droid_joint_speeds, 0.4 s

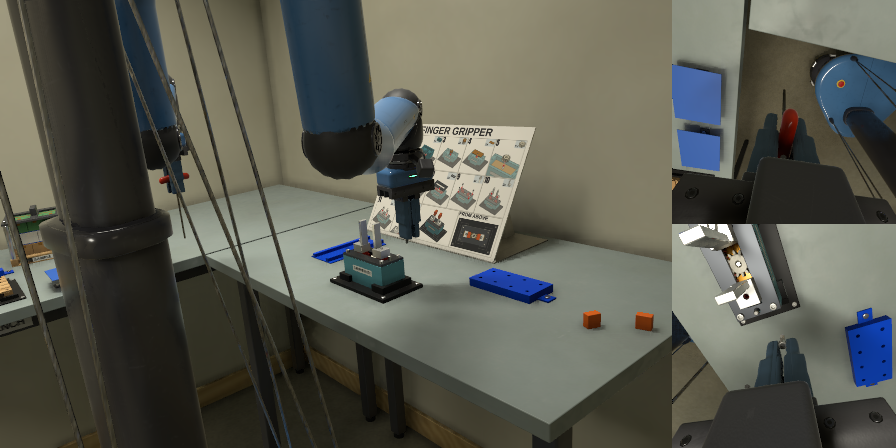R joints -24 0 97 0 -97 -48, 407 -71 925, 0 0 -100, 95 -31 0, 7. L joints 56 -6 118 0 -112 -65, 253 469 1004, 0 0 -100, -16 -99 0, 16. Torso joints 843. Base. Camera -410 -699 1238, 68 68 -27, 68 -72 -10

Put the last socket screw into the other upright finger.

[-0.22, 0.02, -0.05, 0.00, 0.03, -0.08, 1.00, 0.00, 0.00, 0.00, 0.00, 0.00, 0.00, 0.91, 0.000, 0.000, 0.000, 0.000]
